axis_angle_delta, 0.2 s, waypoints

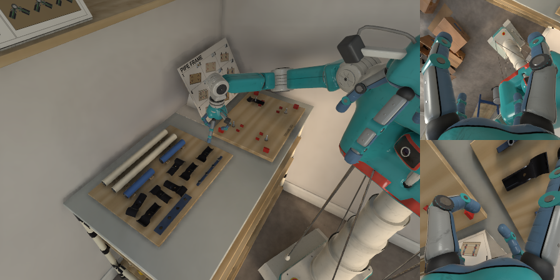R 313 -604 907, 0 0 -100, 65 -76 0, 40, tips 0 -27 111, 97 0 108, 0 27 111, -95 0 110. L 418 -17 1393, 0 0 -100, 0 -100 0, 126, tips 0 73 123, 73 0 123, 0 -73 123, -73 0 123. Base. Camera 744 69 1616, -37 -62 -70, -86 51 0

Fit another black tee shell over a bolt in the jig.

right position: 5.1 2.2 -1.7; rotation: 0.01 -0.02 -1.00 10.4; gripper: 4.0; thumb: 0.0 0.0 0.0; index: 0.0 0.0 0.0; middle: 0.0 0.0 0.0; ring: -0.3 0.0 -0.3
left position: 0.0 0.0 0.0; rotation: 0.21 0.97 -0.15 0.1
base: 0.0 0.0 0.0
